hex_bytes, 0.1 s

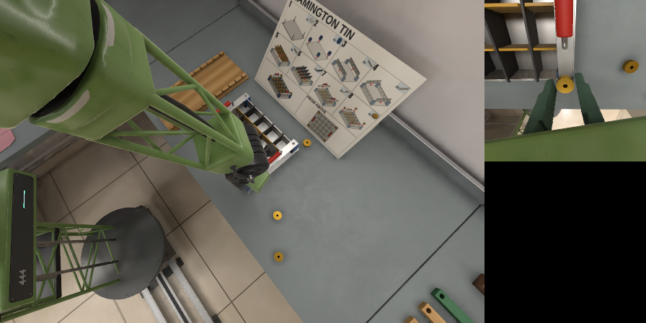R -30 639 145, 0 100 0, 81 0 -59, 31. Base. Camera 1556, -7 95 31, 100 7 0

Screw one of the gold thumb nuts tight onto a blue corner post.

8008008007FF80160FB34800800800
